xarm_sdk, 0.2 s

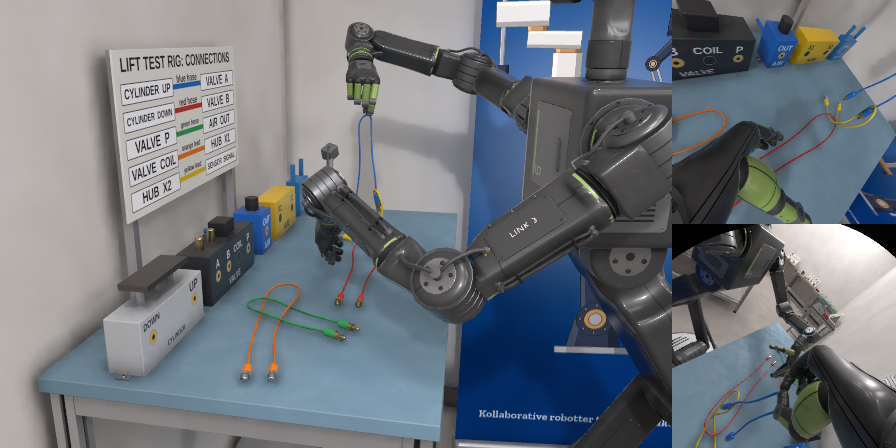R 383 -436 312, 3 18 -98, -10 98 18, 0, tips 18 39 107, 19 52 109, 7 45 63, -10 43 56, -22 42 51. L 411 -170 102, -70 -50 -51, -71 52 48, 96, tips 15 12 123, 21 -106 124, 4 -106 125, -13 -107 122, -28 -104 102. Base. Camera 449 1017 487, 1 -96 -29, -100 -1 0
right.set_servo_cartesian([383.0, -435.5, 312.1, 169.8, 2.9, -174.9])
right.set_gripper_position(0)
right.move_thumb(18.0, 39.2, 107.4)
right.move_index(19.0, 51.8, 108.8)
right.move_middle(6.9, 44.9, 63.0)
right.move_ring(-10.1, 43.2, 55.8)
right.move_little(-21.9, 41.8, 50.6)
left.set_servo_cartesian([411.4, -170.0, 102.4, 136.5, -45.9, -91.8])
left.set_gripper_position(850)
left.move_thumb(15.0, 12.0, 123.1)
left.move_index(21.1, -105.7, 124.2)
left.move_middle(4.0, -106.2, 125.3)
left.move_ring(-12.6, -106.9, 121.5)
left.move_little(-28.2, -104.4, 102.2)
base.move(0.0, 0.0, 0.0)

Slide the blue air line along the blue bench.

right.set_servo_cartesian([383.0, -435.5, 312.3, 169.8, 2.9, -174.9])
right.move_thumb(18.1, 47.8, 102.5)
right.move_index(20.1, 43.8, 103.9)
right.move_middle(6.9, 45.0, 63.0)
right.move_ring(-10.4, 43.0, 55.5)
right.move_little(-21.5, 41.5, 50.9)
left.set_servo_cartesian([411.3, -169.9, 102.4, 136.5, -45.8, -91.8])
base.move(-0.1, -0.2, 0.0)
